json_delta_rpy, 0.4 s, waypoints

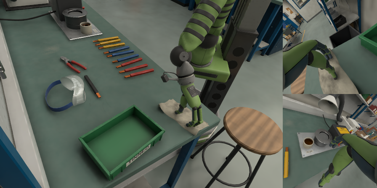R 681 34 216, 0 0 -100, 100 0 0, 118, tips 15 -28 141, 23 110 144, 6 110 144. L 137 730 17, 2 -2 -100, 74 -67 2, 57, tips 15 -4 146, 23 -76 144, 6 -76 144. Camera 251 1271 599, 9 -73 -68, -97 -20 9

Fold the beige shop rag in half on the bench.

{"right": {"position": {"x": 0.1, "y": 0.2, "z": 0.0}, "rotation": {"roll": 0.1, "pitch": -0.1, "yaw": 0.0}}, "left": {"position": {"x": -7.2, "y": 6.0, "z": -1.1}, "rotation": {"roll": 0.1, "pitch": -0.5, "yaw": -14.8}, "thumb": {"thumb_x": -0.4, "thumb_y": -0.9, "thumb_z": 0.3}, "index": {"index_x": 0.0, "index_y": -0.4, "index_z": 0.0}, "middle": {"middle_x": 0.0, "middle_y": -1.4, "middle_z": 0.3}}}
